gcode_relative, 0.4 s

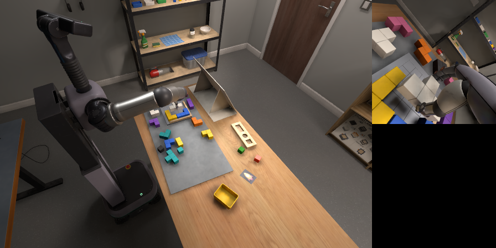R 520 1 910, 0 0 -100, 19 98 0, 54, tips 13 7 105, 20 74 105, 6 74 105, -9 36 47. Base. Camera 84 -854 1820, 34 56 -76, 85 -53 -1

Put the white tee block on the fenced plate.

G91 G1 X0.4 Y-0.6 Z-20.0 A0.0 B0.0 C0.0 S38.8
